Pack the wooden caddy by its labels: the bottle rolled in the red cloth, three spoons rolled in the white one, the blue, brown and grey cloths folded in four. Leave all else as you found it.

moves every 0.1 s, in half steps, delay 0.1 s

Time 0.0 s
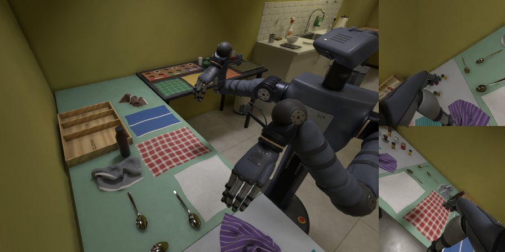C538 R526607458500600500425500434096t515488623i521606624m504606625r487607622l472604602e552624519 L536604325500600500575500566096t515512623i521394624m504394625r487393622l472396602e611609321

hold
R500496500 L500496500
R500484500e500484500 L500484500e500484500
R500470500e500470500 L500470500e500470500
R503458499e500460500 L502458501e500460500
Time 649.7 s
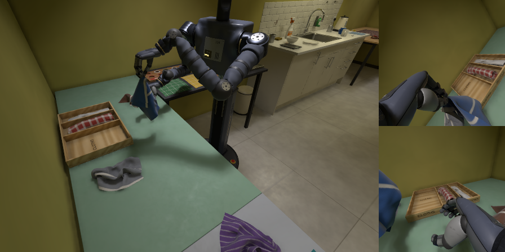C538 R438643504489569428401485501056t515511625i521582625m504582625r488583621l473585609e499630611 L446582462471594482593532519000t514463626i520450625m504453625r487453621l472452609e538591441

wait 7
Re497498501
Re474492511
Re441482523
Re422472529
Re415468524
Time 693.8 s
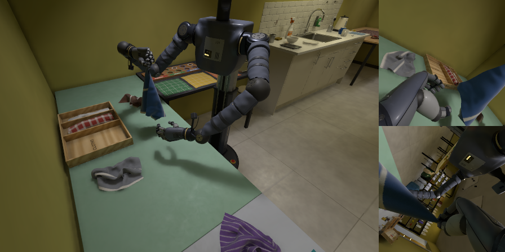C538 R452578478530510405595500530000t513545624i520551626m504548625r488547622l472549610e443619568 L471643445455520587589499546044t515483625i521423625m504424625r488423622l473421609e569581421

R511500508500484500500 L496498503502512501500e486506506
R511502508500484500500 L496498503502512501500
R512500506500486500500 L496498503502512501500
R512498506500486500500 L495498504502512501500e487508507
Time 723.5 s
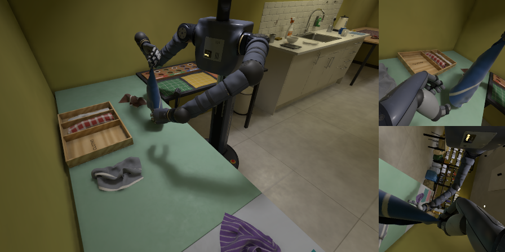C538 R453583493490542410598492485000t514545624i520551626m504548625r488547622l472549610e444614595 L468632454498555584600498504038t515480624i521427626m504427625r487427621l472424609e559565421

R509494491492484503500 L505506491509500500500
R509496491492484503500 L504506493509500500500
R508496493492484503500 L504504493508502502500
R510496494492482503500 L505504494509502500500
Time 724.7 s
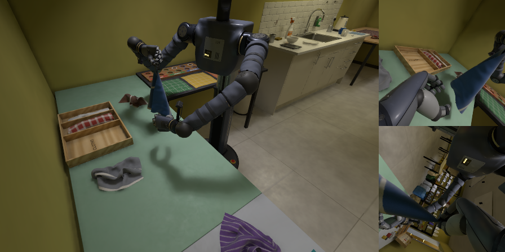C538 R461580487523524406597499524000t513544624i520551626m504548625r488547622l472549610e442617579 L471635450501538593600498500038t515480624i521427626m504427625r487426621l472424609e557576424

R510496489496482498500 L506506492509502500500
R512496490496482498500 L505504491509500500500
R512498490496482498500 L505506494509500500500
R512498490496482498500 L505506494508502502500
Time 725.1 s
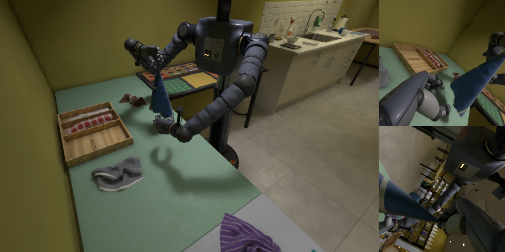C538 R463579485537521409593499537000t513544624i520551626m504548625r488547622l472549610e441617573 L472636448501531595600498499038t515480624i521427626m504427625r487426621l472424609e557580425

R510496489496482498500 L505506494508502502500
R511498488496482498500 L505508496509502500500
R513498489498482499500 L505508494509502500500
R512496490498482499500 L505506494507502499500
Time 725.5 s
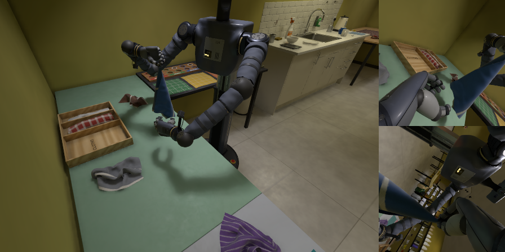C538 R467579483551518416586499551000t513544624i520551626m504548625r488547622l472549610e441617565 L474637447503524597600499497038t515480624i521427626m504427625r487426621l472424609e555585428

R513498489496482498500 L505506494507502499500
R513498489496482498500 L505506494509502500500
R513498489496482498500 L505506494509500500500
R513498489496482498500 L503508495509500500500
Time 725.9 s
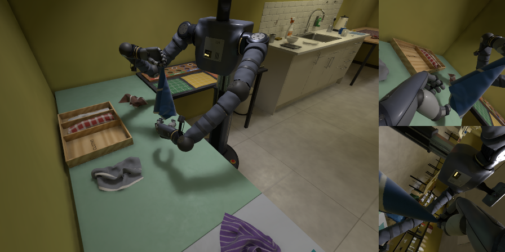C538 R470578481561515422579499561000t513544624i520551626m504548625r488547622l472549610e441616558 L475638445504519598600499496038t515480624i521427626m504427625r487426621l472424609e553589430

R514498490497482496500 L505508494509502500500
R513498489496484498500 L505506494509502500500
R513500489496484498500 L505506496509502500500
R511500492498486499500 L505506496507502499500
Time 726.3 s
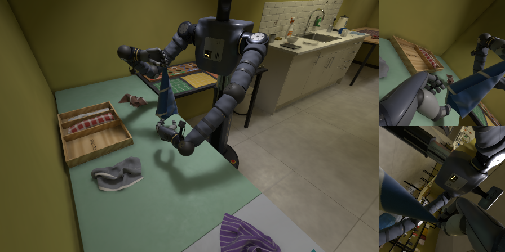C538 R473578478571512431570500571000t513544624i520551626m504548625r488547622l472549610e442615550 L476639444505512599600499495038t515480624i521427626m504427625r487426621l472424609e549594435

R508500493498490499500 L504504497504500500500
R507498495498494499500 L503502499504500500500
R504498497500496500500
hold
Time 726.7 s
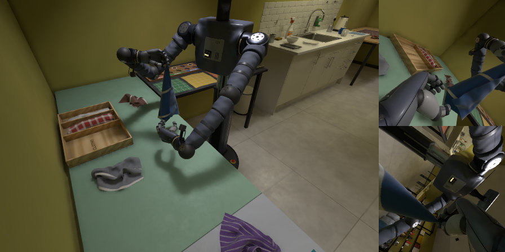C538 R475578477576511436564500576000t513544624i520551626m504548625r488547622l472549610e443615547 L476640443505508600600499495038t515480624i521427626m504427625r487426621l472424609e547597438

hold
hold
hold
hold
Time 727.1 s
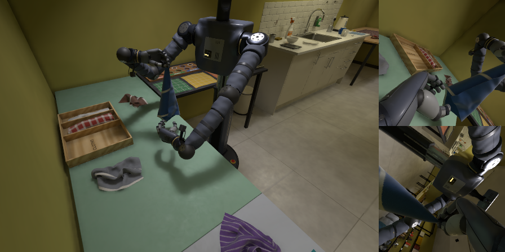C538 R475578477576511436564500577000t513544624i520551626m504548625r488547622l472549610e443614547 L476640443505508600600499495038t515480624i521427626m504427625r487426621l472424609e547597438

hold
hold
hold
hold
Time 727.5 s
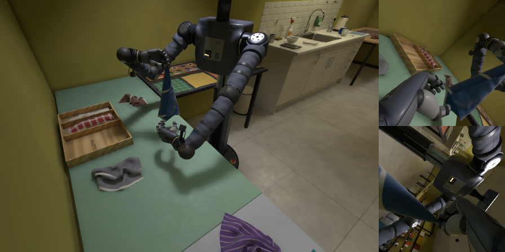C538 R475578477576511436564500576000t513544624i520551626m504548625r488547622l472549610e443614547 L476640443505508600600499495038t515480624i521427626m504427625r487426621l472424609e547597438

hold
hold
hold
hold
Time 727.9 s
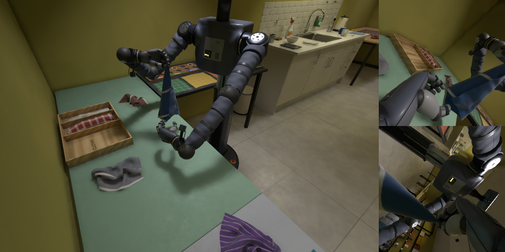C538 R475578477576511436564500576000t513544624i520551626m504548625r488547622l472549610e443614547 L476640443505508600600499495038t515480624i521427626m504427625r487426621l472424609e547597438

hold
R502500501
hold
hold
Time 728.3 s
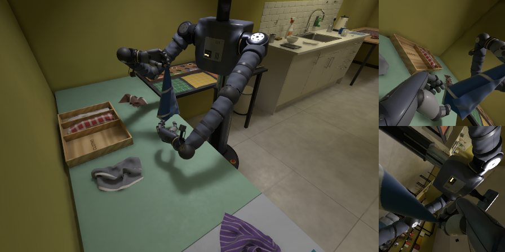C538 R475578477576511436564500576000t513544624i520551626m504548625r488547622l472549610e443615547 L476640443505508600600499495038t515480624i521427626m504427625r487426621l472424609e547597438

hold
hold
hold
hold
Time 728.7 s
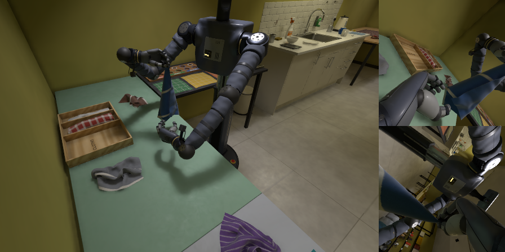C538 R475578477576511436564500576000t513544624i520551626m504548625r488547622l472549610e443615547 L476640443505508600600499495038t515480624i521427626m504427625r487426621l472424609e547597438

hold
hold
hold
hold
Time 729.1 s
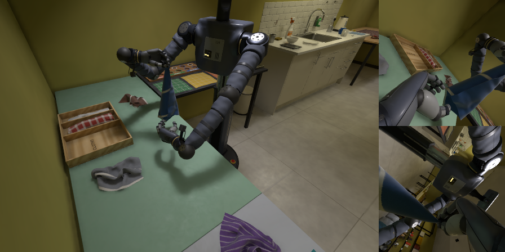C538 R475578477576511436564500576000t513544624i520551626m504548625r488547622l472549610e443615547 L476640443505508600600499495038t515480624i521427626m504427625r487426621l472424609e547597438

hold
hold
hold
hold
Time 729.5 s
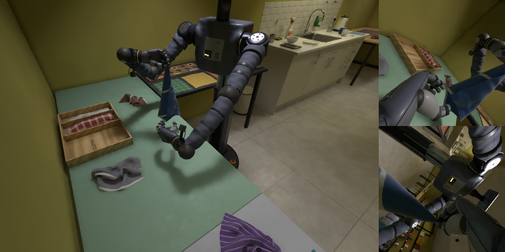C538 R475578477576511436564500576000t513544624i520551626m504548625r488547622l472549610e443615547 L476640443505508600600499495038t515480624i521427626m504427625r487426621l472424609e547597438

hold
hold
hold
hold
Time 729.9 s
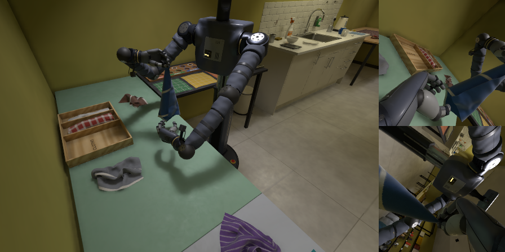C538 R475578477576511436564500576000t513544624i520551626m504548625r488547622l472549610e443615547 L476640443505508600600499495038t515480624i521427626m504427625r487426621l472424609e547597438

hold
hold
hold
hold
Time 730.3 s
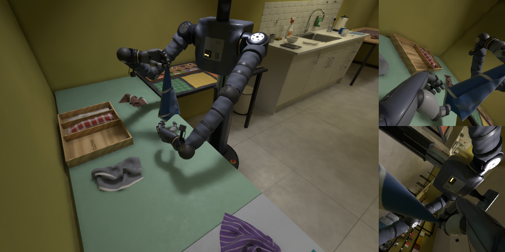C538 R475578477576511436564500576000t513544624i520551626m504548625r488547622l472549610e443615547 L476640443505508600600499495038t515480624i521427626m504427625r487426621l472424609e547597438

hold
hold
hold
hold
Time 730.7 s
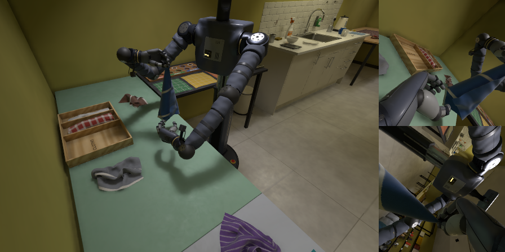C538 R475578477576511436564500576000t513544624i520551626m504548625r488547622l472549610e443615547 L476640443505508600600499495038t515480624i521427626m504427625r487426621l472424609e547597438

hold
hold
hold
hold
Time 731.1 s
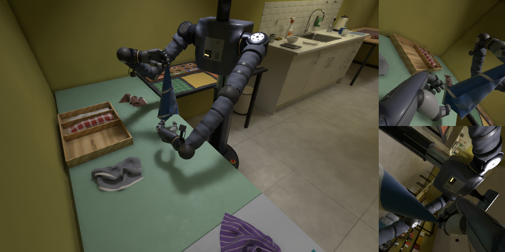C538 R475578477576511436564500576000t513544624i520551626m504548625r488547622l472549610e443615547 L476640443505508600600499495038t515480624i521427626m504427625r487426621l472424609e547597438

hold
hold
hold
hold
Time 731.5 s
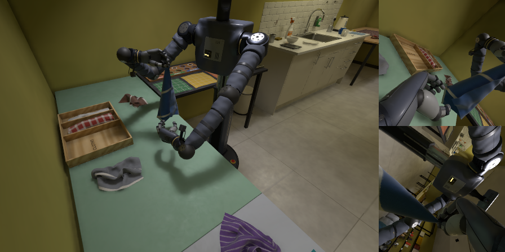C538 R475578477576511436564500576000t513544624i520551626m504548625r488547622l472549610e443615547 L476640443505508600600499495038t515480624i521427626m504427625r487426621l472424609e547597438

hold
hold
hold
hold
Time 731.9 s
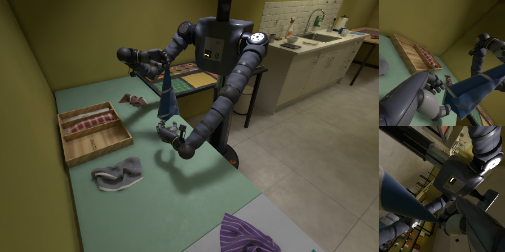C538 R475578477576511436564500576000t513544624i520551626m504548625r488547622l472549610e443615547 L476640443505508600600499495038t515480624i521427626m504427625r487426621l472424609e547597438

hold
hold
hold
hold
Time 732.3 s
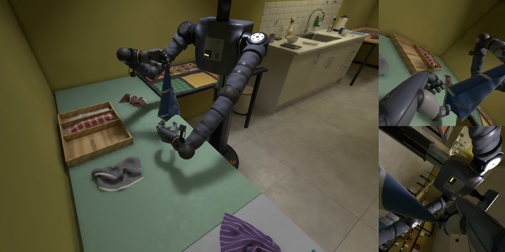C538 R475578477576511436564500576000t513544624i520551626m504548625r488547622l472549610e443615547 L476640443505508600600499495038t515480624i521427626m504427625r487426621l472424609e547597438

hold
hold
hold
hold
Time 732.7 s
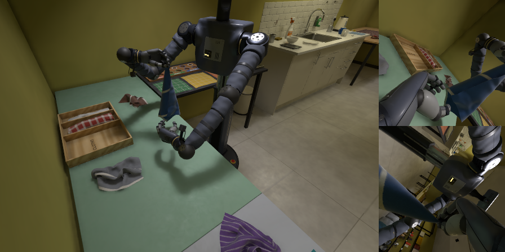C538 R475578477576511436564500576000t513544624i520551626m504548625r488547622l472549610e443615547 L476640443505508600600499495038t515480624i521427626m504427625r487426621l472424609e547597438

hold
hold
hold
hold
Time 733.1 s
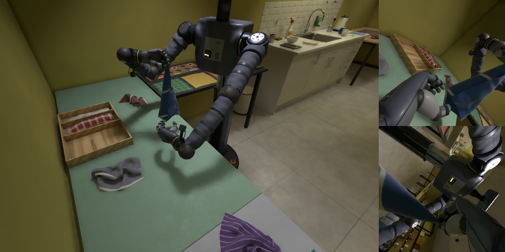C538 R475578477576511436564500576000t513544624i520551626m504548625r488547622l472549610e443615547 L476640443505508600600499495038t515480624i521427626m504427625r487426621l472424609e547597438

hold
hold
hold
hold
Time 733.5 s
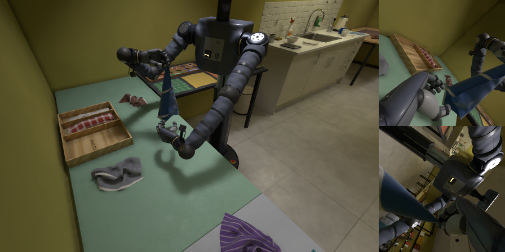C538 R475578477576511436564500576000t513544624i520551626m504548625r488547622l472549610e443615547 L476640443505508600600499495038t515480624i521427626m504427625r487426621l472424609e547597438

hold
hold
hold
hold
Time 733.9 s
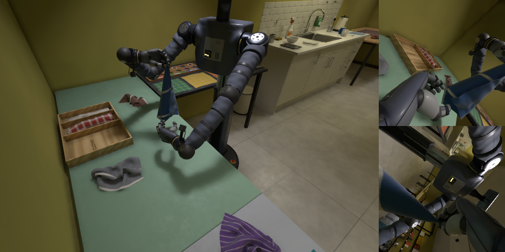C538 R475578477576511436564500576000t513544624i520551626m504548625r488547622l472549610e443615547 L476640443505508600600499495038t515480624i521427626m504427625r487426621l472424609e547597438

hold
hold
hold
hold
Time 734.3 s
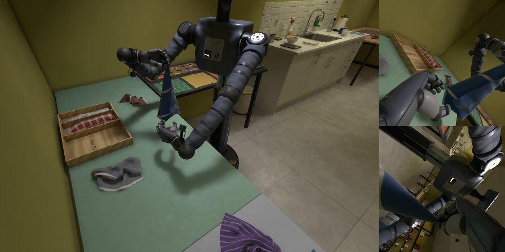C538 R475578477576511436564500576000t513544624i520551626m504548625r488547622l472549610e443615547 L476640443505508600600499495038t515480624i521427626m504427625r487426621l472424609e547597438

hold
hold
hold
hold
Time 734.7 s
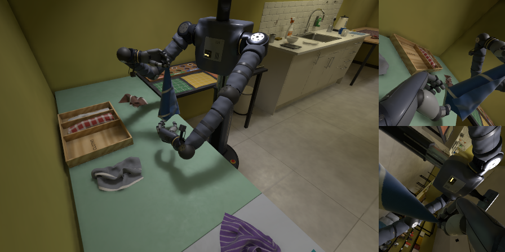C538 R475578477576511436564500576000t513544624i520551626m504548625r488547622l472549610e443615547 L476640443505508600600499495038t515480624i521427626m504427625r487426621l472424609e547597438

hold
hold
hold
hold
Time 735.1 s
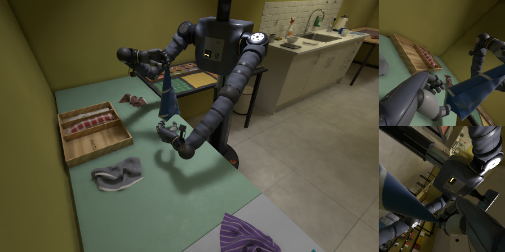C538 R475578477576511436564500576000t513544624i520551626m504548625r488547622l472549610e443615547 L476640443505508600600499495038t515480624i521427626m504427625r487426621l472424609e547597438

hold
hold
hold
hold
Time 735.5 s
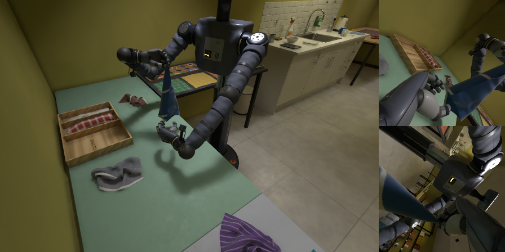C538 R475578477576511436564500576000t513544624i520551626m504548625r488547622l472549610e443615547 L476640443505508600600499495038t515480624i521427626m504427625r487426621l472424609e547597438

hold
hold
hold
hold
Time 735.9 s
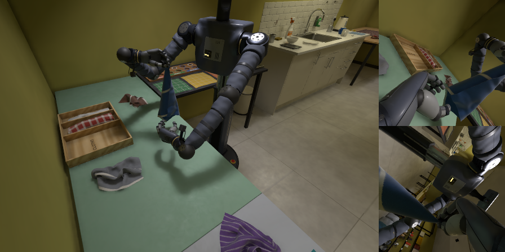C538 R475578477576511436564500576000t513544624i520551626m504548625r488547622l472549610e443615547 L476640443505508600600499495038t515480624i521427626m504427625r487426621l472424609e547597438

hold
hold
hold
hold
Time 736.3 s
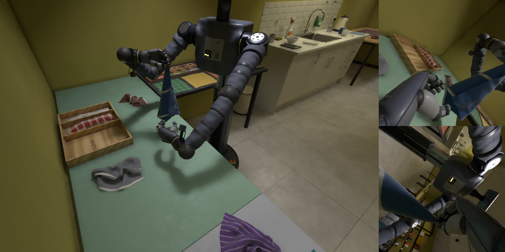C538 R475578477576511436564500576000t513544624i520551626m504548625r488547622l472549610e443615547 L476640443505508600600499495038t515480624i521427626m504427625r487426621l472424609e547597438

hold
hold
hold
hold
